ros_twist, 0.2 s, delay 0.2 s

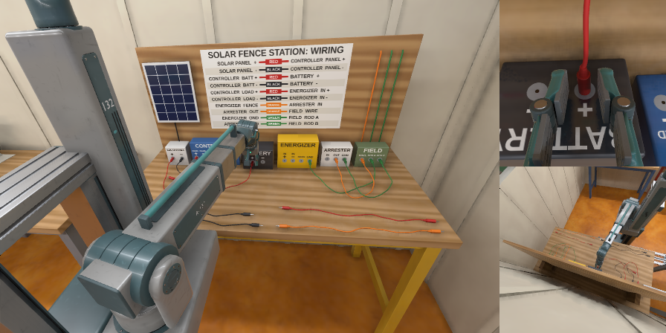R 197 711 59, 0 38 -93, -100 -1 0, 28. Base. Camera 335 -264 673, -13 83 -54, 99 12 -5

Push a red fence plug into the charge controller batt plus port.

twist: {linear: {x: -0.053, y: -0.064, z: 0.108}, angular: {x: 0.00, y: 0.00, z: 0.33}}
gripper: {position: 0.028}
cmd_vel: {linear: {x: 0.000, y: 0.000}, angular: {z: 0.00}}
